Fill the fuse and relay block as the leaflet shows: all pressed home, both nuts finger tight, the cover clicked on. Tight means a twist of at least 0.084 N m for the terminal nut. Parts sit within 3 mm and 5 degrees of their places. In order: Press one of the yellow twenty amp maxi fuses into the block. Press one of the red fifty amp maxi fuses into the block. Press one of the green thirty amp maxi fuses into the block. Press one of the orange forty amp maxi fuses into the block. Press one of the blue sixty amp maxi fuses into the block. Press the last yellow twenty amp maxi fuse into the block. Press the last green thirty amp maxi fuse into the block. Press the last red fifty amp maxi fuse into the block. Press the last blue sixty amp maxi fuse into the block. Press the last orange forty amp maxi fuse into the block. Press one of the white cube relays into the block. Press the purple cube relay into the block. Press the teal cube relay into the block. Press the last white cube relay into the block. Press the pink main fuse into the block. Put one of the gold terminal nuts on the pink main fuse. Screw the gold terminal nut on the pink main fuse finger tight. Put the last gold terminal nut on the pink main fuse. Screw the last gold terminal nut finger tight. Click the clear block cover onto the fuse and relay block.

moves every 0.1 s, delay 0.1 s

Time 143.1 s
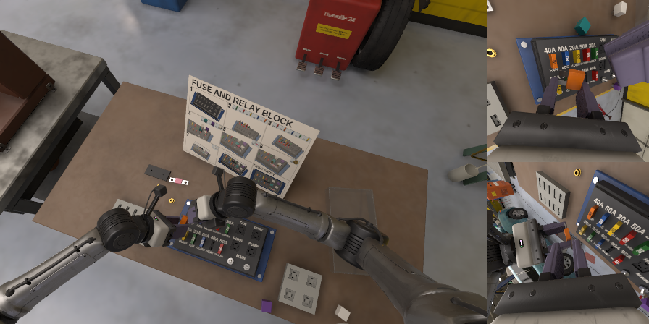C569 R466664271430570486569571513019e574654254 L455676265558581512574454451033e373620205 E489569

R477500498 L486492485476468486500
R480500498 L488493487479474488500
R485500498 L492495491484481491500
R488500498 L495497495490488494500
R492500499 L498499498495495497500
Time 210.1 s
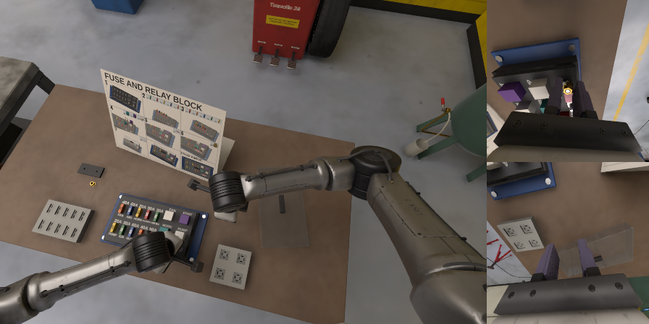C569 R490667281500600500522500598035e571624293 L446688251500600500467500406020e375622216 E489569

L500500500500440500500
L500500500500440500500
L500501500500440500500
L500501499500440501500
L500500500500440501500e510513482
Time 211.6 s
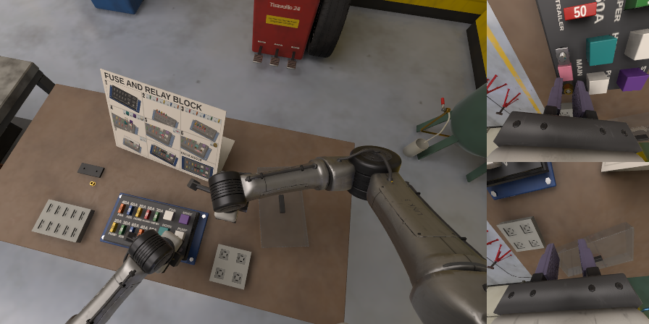C569 R490667281500600500522500598035e571624293 L446688251500600500551500586020e396644186 E489569

L500500500500500500500
hold
hold
hold
L500500499500525500500
L500500499500549500500
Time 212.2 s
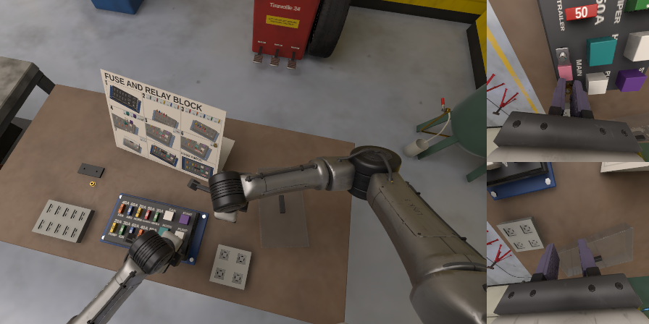C569 R490667281500600500522500598035e571624293 L446688251500600500551500586012e396645186 E489569

L500500499499560500500
L500500499499561500500
L500500499500561500500
L500500499500561500500
L500500499500561500500
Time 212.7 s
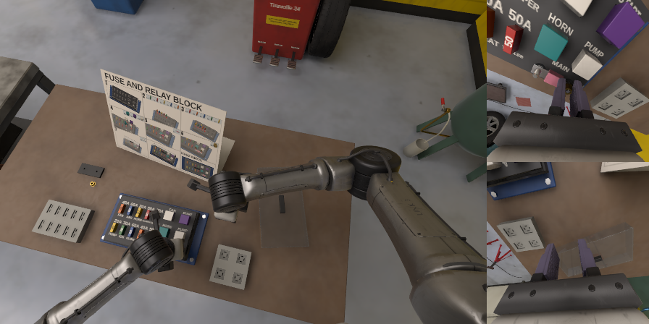C569 R490667281500600500522500598035e571624293 L446688251500600500600500506012e385636198 E489569

L500500499500561500500
L499500499500561501500
L499500499500560501500
L499500499500560501500
L499500499500560500500
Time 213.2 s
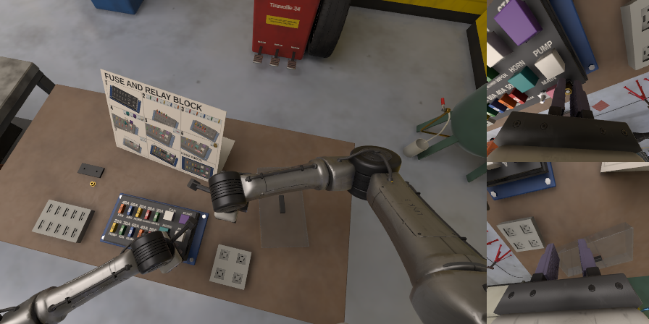C569 R490667281500600500522500598035e571624293 L446688251500600500551500414012e378628208 E489569

L499500499500561500500e492484522
L499500499500561501500
L499500500500561501500
L500500500500560500500
L500500500500560500500
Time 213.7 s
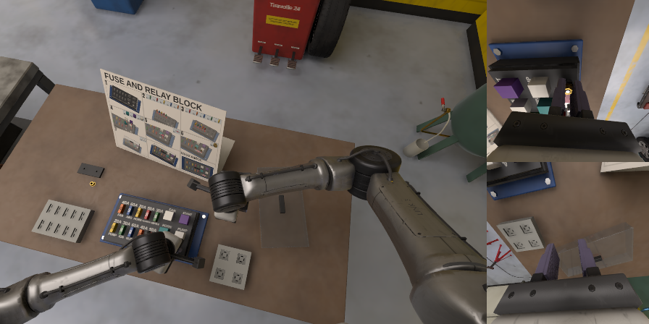C569 R490667281500600500522500598035e571624293 L446688251500600500438500422012e374619221 E489569

L500500500500561500500
L500500500500561500500
L500500500501560500500
L500500500501560500500
L500500500500561500500
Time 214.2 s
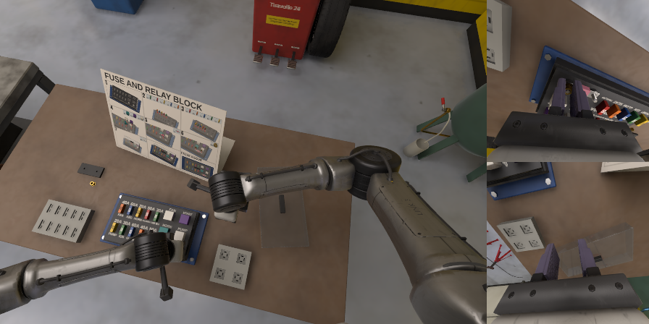C569 R490667281500600500522500598035e571624293 L446688251500600500402500518012e373612230 E489569

L500501500500561500500
L500501500500557500514
L500500500500536500508
L500500499500514500500
hold
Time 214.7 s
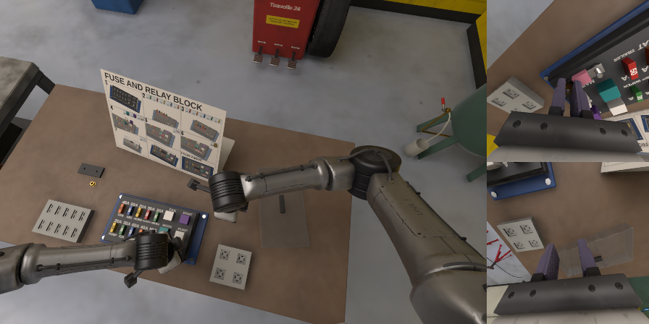C569 R490667281500600500522500598035e571624293 L446688251500600500451500587012e374606238 E489569

hold
L501500501
L501500501500495500500
L500500500500475500500
L500500500500454500500
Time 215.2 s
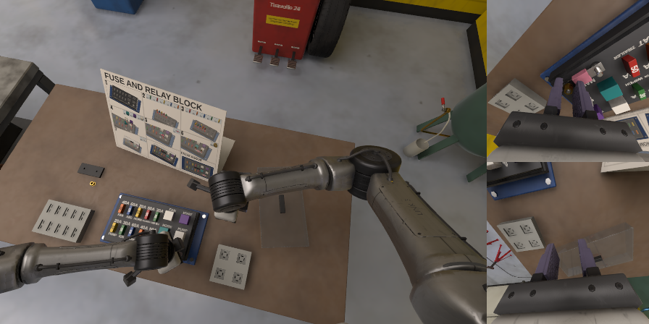C569 R490667281500600500522500598035e571624293 L446688251500600500446500584020e373608237 E489569

L500500499500442500500
L500500500500440500500
L500500500500440500500
L499500500500440500500
L500500500500439500500
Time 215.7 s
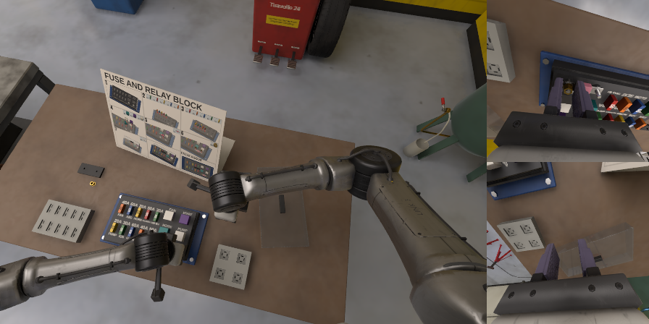C569 R490667281500600500522500598035e571624293 L446688251500600500400500507020e373614228 E489569

L500500500500439500500
L500500500500440500500e503512484
L500500500500440500500
L500500500500439500500
L500500500500439500500
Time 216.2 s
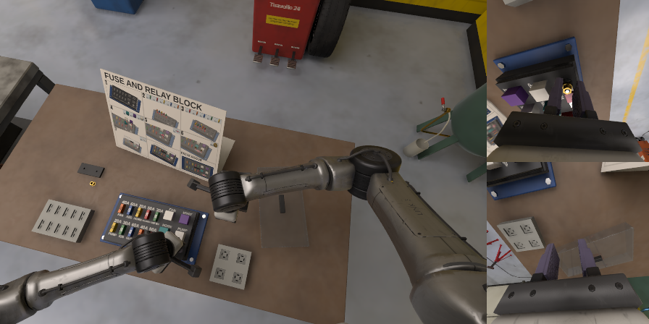C569 R490667281500600500522500598035e571624293 L446688251500600500457500410020e374622216 E489569

L500500500500440500500
L500500500500440500500
L500500500500440500500
L500500500500439500500
L500500500500439500500
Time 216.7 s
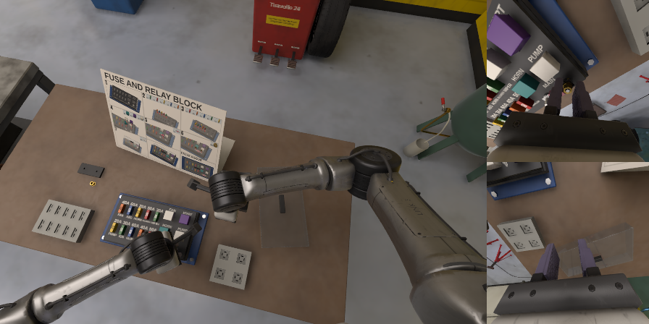C569 R490667281500600500522500598035e571624293 L446688251500600500551500414020e378628208 E489569

L500500500500440500500
L500500500500440500500e514514481
L500500500500439500500
L500501500500439500500
L501501500500440500500
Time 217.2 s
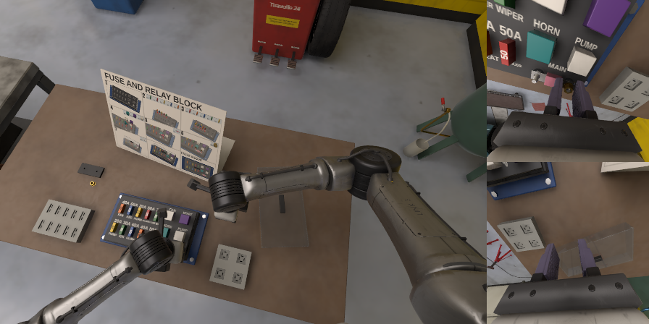C569 R490667281500600500522500598035e571624293 L446688251500600500600500506020e384636198 E489569

L501500500500440500500
L500500500500444500480e524516479
L499500499500464500500
L499500500500486501500
hold
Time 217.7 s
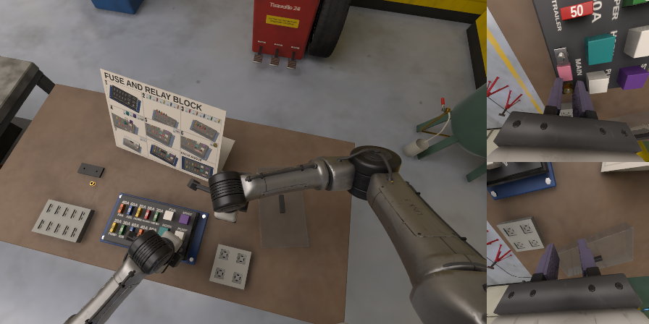C569 R490667281500600500522500598035e571624293 L446688251500600500551500586020e396644187 E489569

L500500501500500500500
L500500499
hold
hold
L500500499500525500500
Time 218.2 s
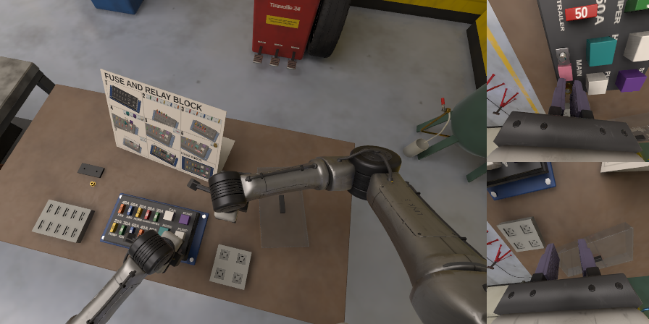C569 R490667281500600500522500598035e571624293 L446688251500600500551500586012e396644187 E489569

L500500499500549500500
L500500499500560500500
L500500499500561500500
L500500499500561500500
L500500499500562501500
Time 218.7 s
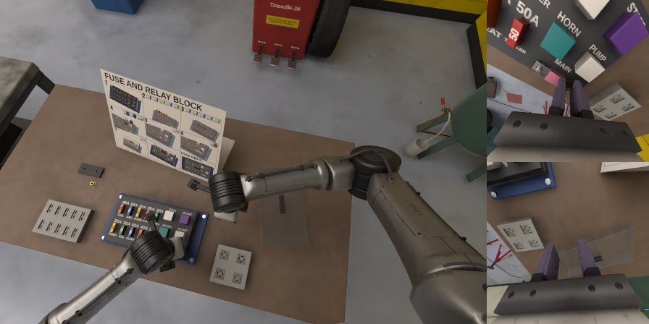C569 R490667281500600500522500598035e571624293 L446688251500600500599500517012e387638195 E489569

L500500499500561501500
L499500499499561500500
L499500499499561500500
L499500499500561501500
L499500499500561501500e490484522
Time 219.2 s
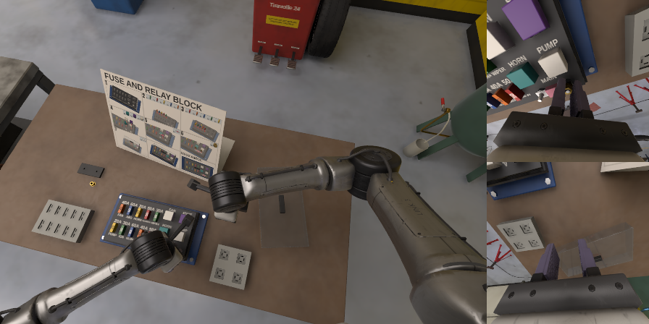C569 R490667281500600500522500598035e571624293 L446688251500600500551500414012e378628209 E489569

L499500499500560500500
L499500499500560500500
L499500499500560501500
L499500500500561501500
L499500500500561500500
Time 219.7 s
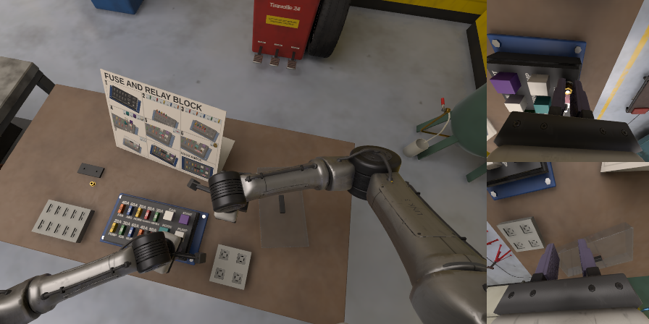C569 R490667281500600500522500598035e571624293 L446688251500600500447500415012e374621219 E489569

L499500500500561500500
L500500500500561500500
L500500500501560500500
L500500500501560500500
L500500500500561500500
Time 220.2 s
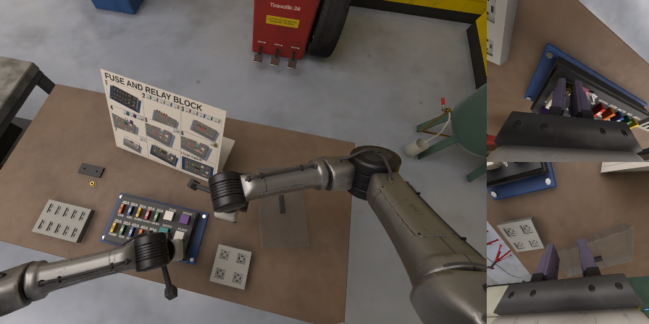C569 R490667281500600500522500598035e571624293 L446688251500600500400500497012e373615226 E489569

L500500500500561500500e501483524
L500500500500561500500
L500500500500556500514
L501500500500536500508
L501500500500514500500
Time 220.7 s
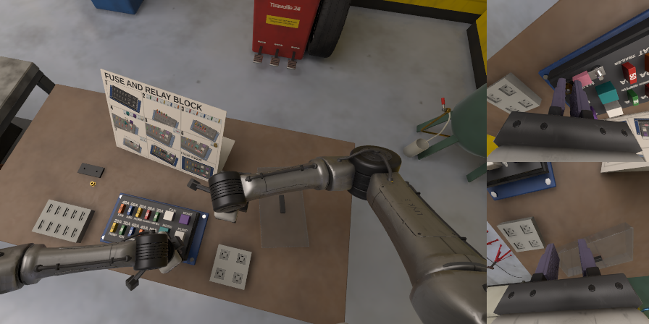C569 R490667281500600500522500598035e571624293 L446688251500600500446500584012e374607238 E489569

hold
hold
hold
L499500500500496500500
L500500500500476500500
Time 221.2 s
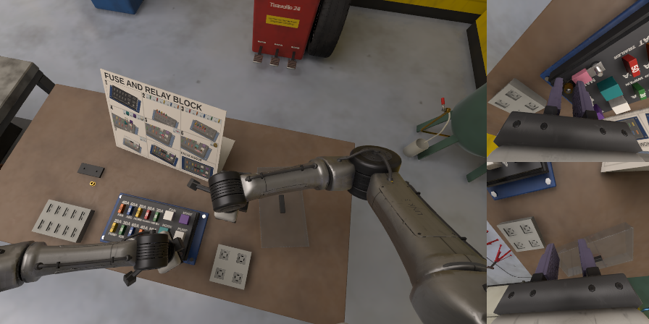C569 R490667281500600500522500598035e571624293 L446688251500600500449500586020e374606239 E489569

L500500500500454500500
L500500499500442500500
L499500499500439500500
L500500500500439500500
L500500501500439500500
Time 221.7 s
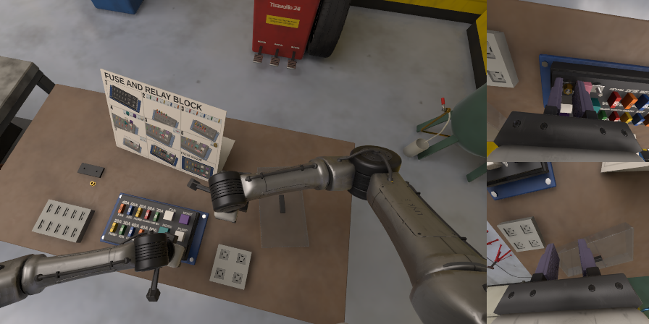C569 R490667281500600500522500598035e571624293 L446688251501600500400501507020e373613229 E489569

L500500500500440500500
L500500500500440500500
L500500500500440500500
L500500500500439501500
L500500500500439500500
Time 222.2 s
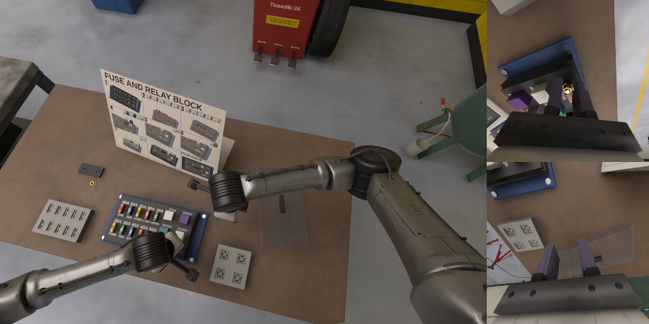C569 R490667281500600500522500598035e571624293 L446688251500600500448500415020e374621218 E489569

L500500500500440500500
L500500500500440500500
L500500500500440500500
L500500500500440500500
L500500500500439500500e509512483
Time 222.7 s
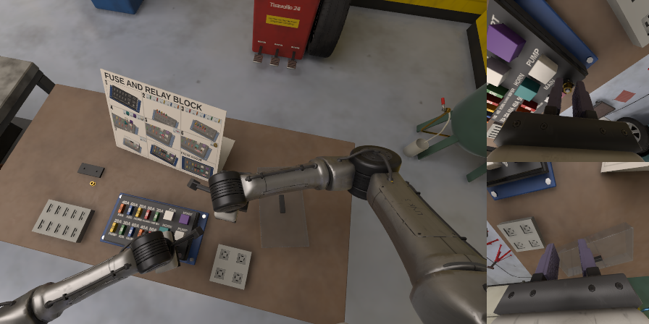C569 R490667281500600500522500598035e571624293 L446688251500600500541500409020e377627210 E489569

L500500500500439500500
L500500500500440500500
L500500500500440500500
L500500500500439500500
L500500500500440500500
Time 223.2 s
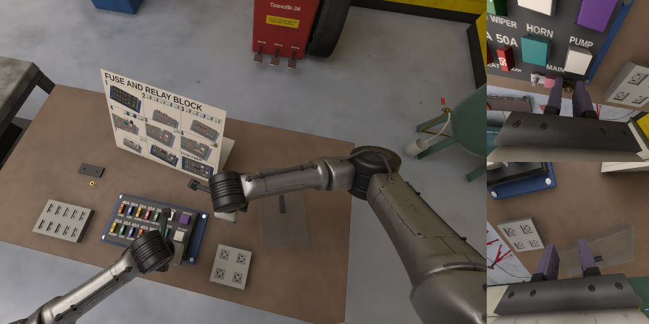C569 R490667281500600500522500598035e571624293 L446688251500600500600500506020e384636198 E489569

L501501500500440500500
L500500500500440501500
L500500500500443501480e524516479
L500500499500464500500
L500500500500486500500
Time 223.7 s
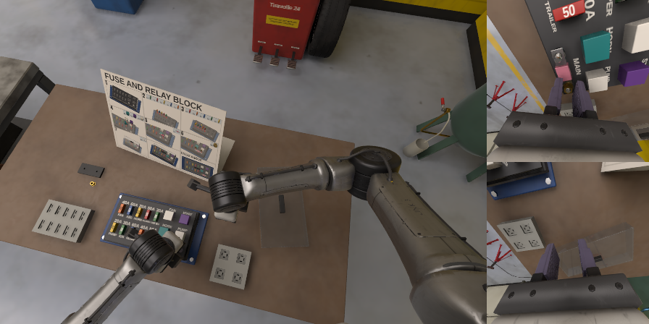C569 R490667281500600500522500598035e571624293 L446688251500600500555500584020e394643188 E489569

L499500500
hold
hold
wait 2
L499500500500525500500
L499500500500549500500
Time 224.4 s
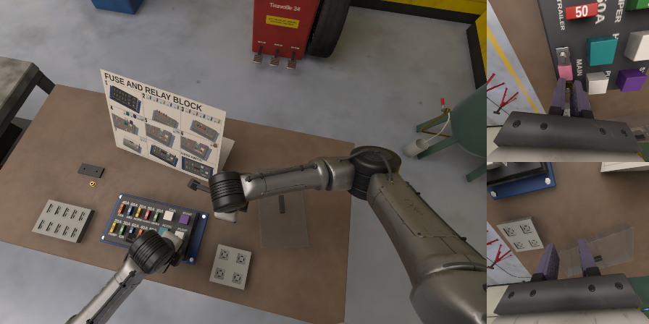C569 R490667281500600500522500598035e571624293 L446688251500600500553500585012e394643188 E489569

L499500500500560500500
L499500500500561500500
L499500500500561500500
L499500500500561500500
L500500500500561500500
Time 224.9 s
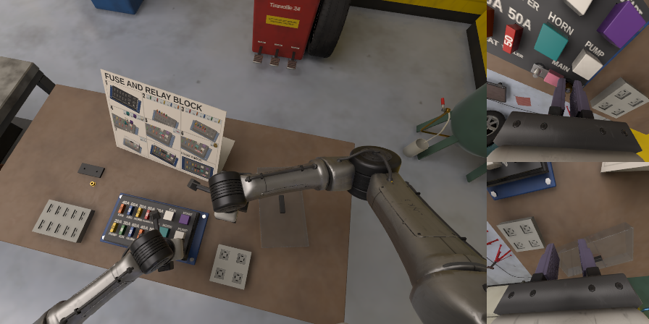C569 R490667281500600500522500598035e571624293 L446688251500600500600500506012e384636198 E489569

L500500500501562500500
L500500500501561500500
L500500500500560500500
L500500500500561500500
L500500500500561500500e491484522
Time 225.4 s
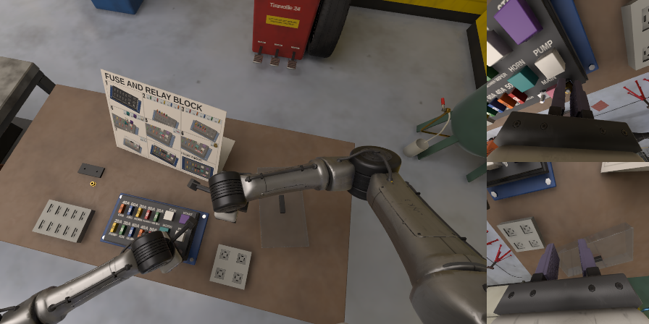C569 R490667281500600500522500598035e571624293 L446688251500600500541500409012e377627211 E489569

L500500500500560500500
L500500499500560500500
L500500499500561500500
L500500499501561500500
L500500499501560500500
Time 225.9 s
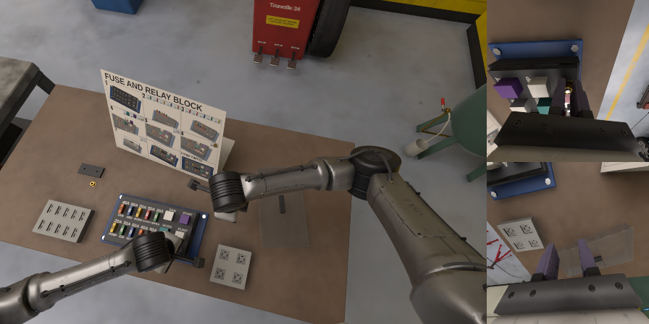C569 R490667281500600500522500598035e571624293 L446688251500600500447500415012e374621219 E489569

L500500499500560500500
L500500499500561500500
L500500499500561500500
L500500499500560500500
L500500499500560500500
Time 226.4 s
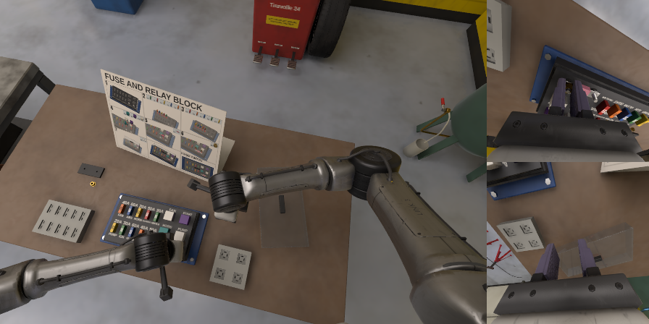C569 R490667281500600500522500598035e571624293 L446688251500600500400500508012e373613228 E489569

L500500499500560500500
L500500499500557500514e503484523
L500500499500536500508
L500500499500514500500
hold
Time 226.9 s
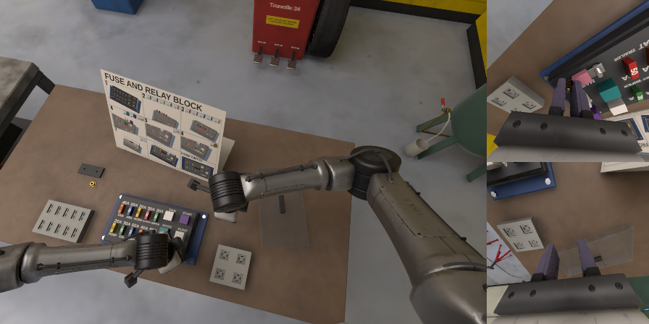C569 R490667281500600500522500598035e571624293 L446688251500600500450500587017e374606239 E489569

L500500500500496500500
L500500501500475500500
L500500500500453500500
L500500500500442500500
L500500500500440500500
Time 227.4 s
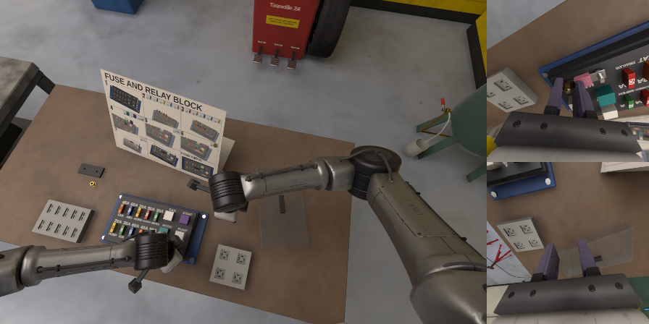C569 R490667281500600500522500598035e571624293 L446688251501600500418501558020e373610233 E489569

L500500501500440500500
L500500500500439500500
L500500500500439501500
L500500500500439501500
L500500500500440500500
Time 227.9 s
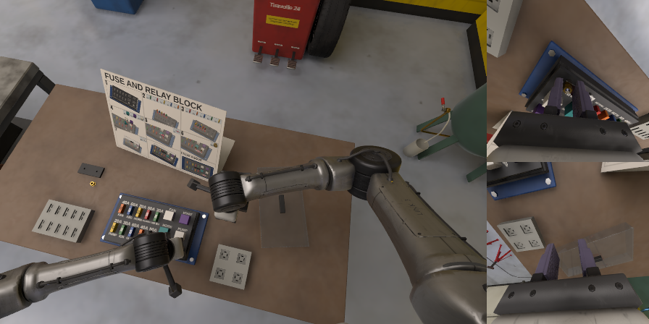C569 R490667281500600500522500598035e571624293 L446688251500600500407500464020e373617224 E489569

L500500500500440500500
L500499500500440500500
L501500500500440500500
L500500500500439500500e505512484
L500500500500439500500
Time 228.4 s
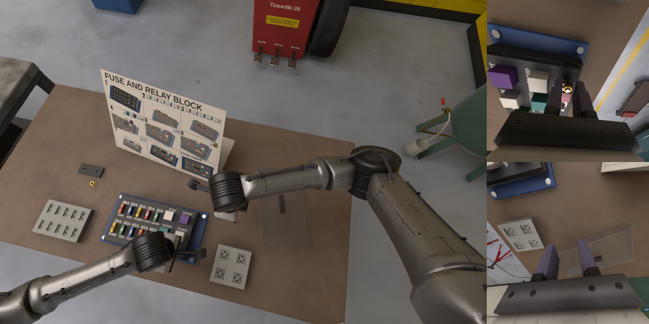C569 R490667281500600500522500598035e571624293 L446688251500600500499500400020e376625213 E489569

L500500500500440500500
L500500500500440500500
L500500500500440500500
L500500500500440501500
L500501500500439501500
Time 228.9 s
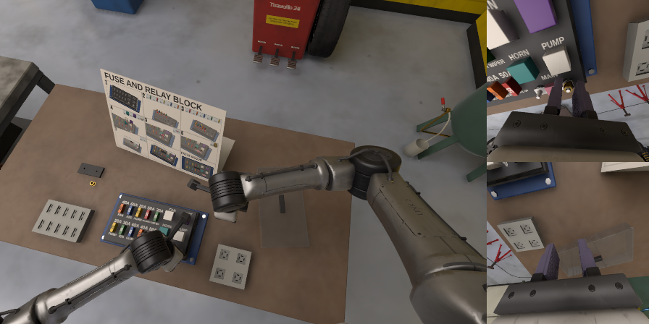C569 R490667281500600500522500598035e571624293 L446688251500600500588500453020e381632203 E489569

L500501500500439500500
L500500500500440500500
L500500500500440500500e519515478
L500500500500439500500
L500500499500443500480
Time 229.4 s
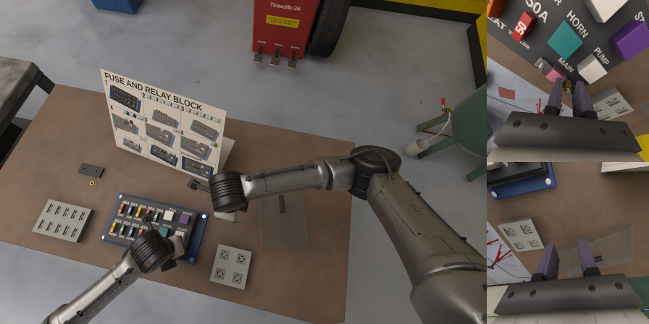C569 R490667281500600500522500598035e571624293 L446688251500600499582500557020e391641191 E489569

L500500499500464501500
hold
hold
L499500500500500500500
hold
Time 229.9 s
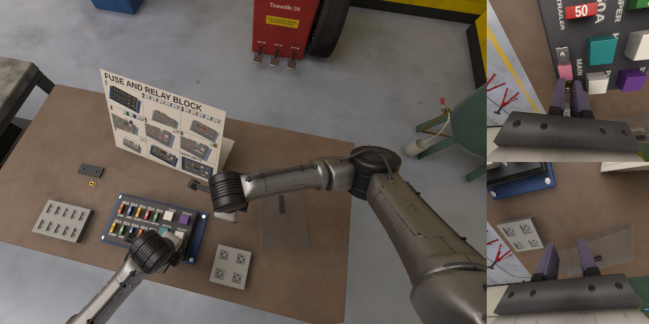C569 R490667281500600500522500598035e571624293 L447688251500600499551500586012e396644187 E489569

hold
hold
L499500500500525500500
L499500500500549500500
L499500500500560500500
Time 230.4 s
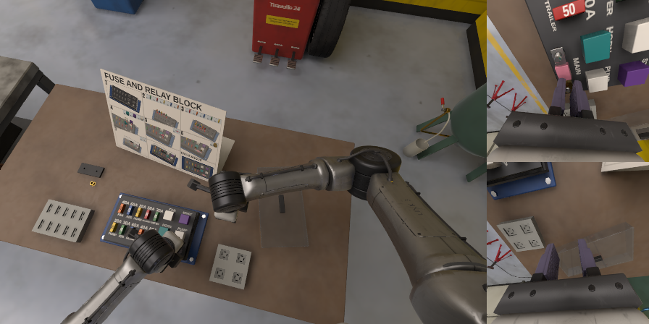C569 R490667281500600500522500598035e571624293 L446688251500600499569500573012e394643189 E489569

L499500500500561500500
L499500500500561500500
L499500500500561500500
L500500500500561500500e483482524
L500500500500561500500
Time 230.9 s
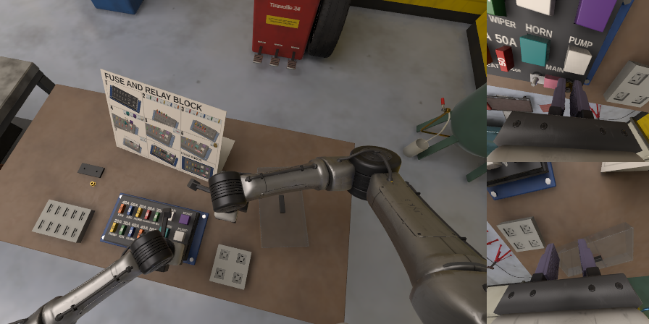C569 R490667281500600500522500598035e571624293 L446688251500600500593500463012e381632203 E489569

L500500500500561500500
L500500500500561500500
L500500500500561500500
L500500500500560500500
L500500500500560500500
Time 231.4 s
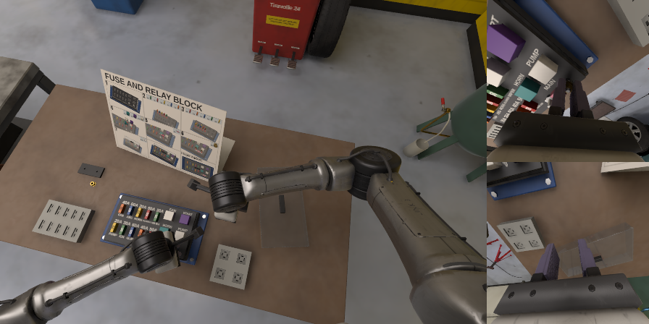C569 R490667281500600500522500598035e571624293 L446688251500600500510500400012e376625213 E489569

L500500499500561500500
L500500499500561500500
L500500499500561500500
L500500499500560500500
L500500499500560500500e497485521
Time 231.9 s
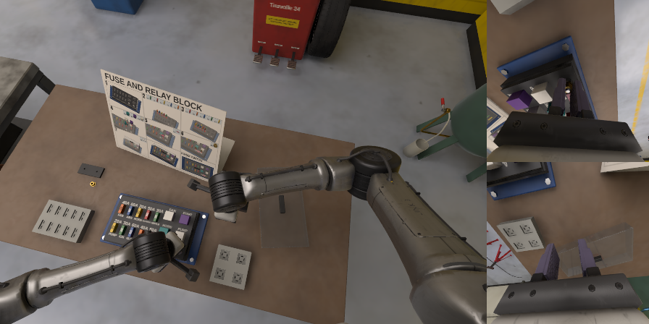C569 R490667281500600500522500598035e571624293 L446688251500600500416500446012e373618223 E489569

L500500499500560500500
L500500499500559500500
L500500499500548500500
L500500499500536500500
L500500499500529500500
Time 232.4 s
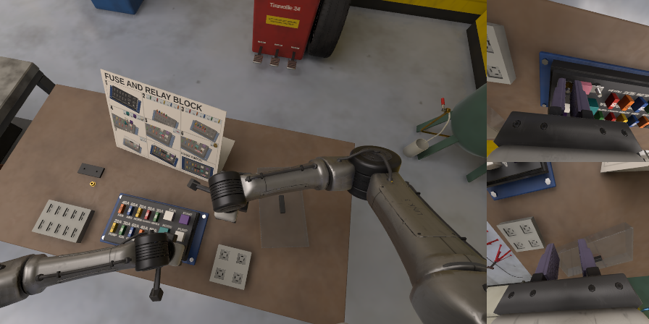C569 R490667281500600500522500598035e571624293 L446688251500600500404500528012e373612231 E489569

L500500499500527500500
L500500499500518500500
hold
hold
L500500500500501500514
